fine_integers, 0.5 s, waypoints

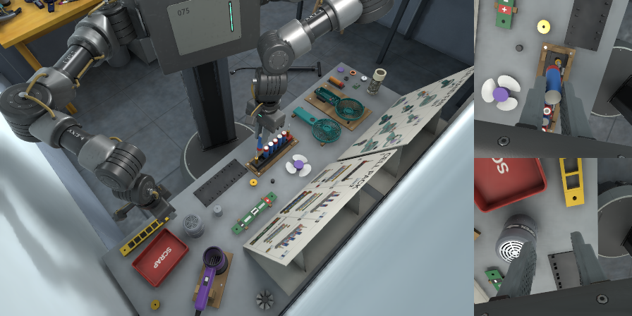R 552 -296 116, -7 13 -99, -91 -42 1, 40. L 457 43 178, 9 -15 -98, -92 -39 -2, 17. Base. Camera 944 -168 924, -51 13 -85, 35 94 -6
55238,-29557,11591,-25782,16463,2021,3969,45747,4340,17838,25411,-16954,2416,1663,0,0,0

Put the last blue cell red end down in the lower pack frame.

55151,-39462,7536,-26244,17296,119,3969,44457,4991,16576,26135,-17426,80,0,6,-1,-3
